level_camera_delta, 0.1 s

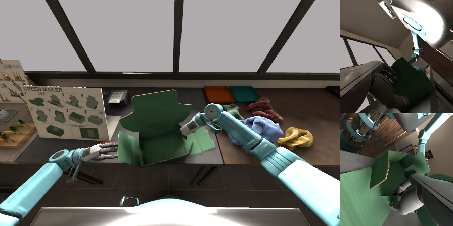R 77 557 332, -16 94 30, -89 0 -46, 0, tips 15 38 123, 22 49 124, 4 52 122. L -239 517 208, 80 55 21, -53 83 -15, 54, tips 15 -12 124, 21 -81 125, 4 -81 125. Base. Head 0 49. Camera 1453, 0 75 66, 100 0 0

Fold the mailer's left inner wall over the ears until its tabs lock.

R499507496503500501500t504522490i497484491m500497499 L511495504501500499501t500500500i500500500m500500500 B500500500 E501500
